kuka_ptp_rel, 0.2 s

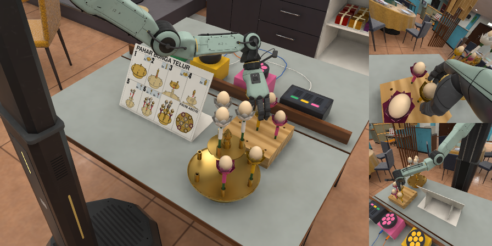R joints 25 41 43 -38 -89 112, 606 -393 170, 10 -9 -99, -66 -75 0, 66, tips 19 13 149, 31 99 150, 8 99 150, -13 48 80. Torso joints 837. Base. Camera -371 -978 1060, 52 54 -66, 72 -69 0

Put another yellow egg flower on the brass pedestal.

PTP_REL {A1 -0.07, A2 0.09, A3 -0.04, A4 0.01, A5 -0.09, A6 0.02}
GRIP(58.2)
SET_thumb({thumb_x -0.1, thumb_y 5.4, thumb_z -0.1})
SET_index({index_x 0.0, index_y -4.8, index_z 0.0})
SET_middle({middle_x 0.0, middle_y -4.9, middle_z 0.0})
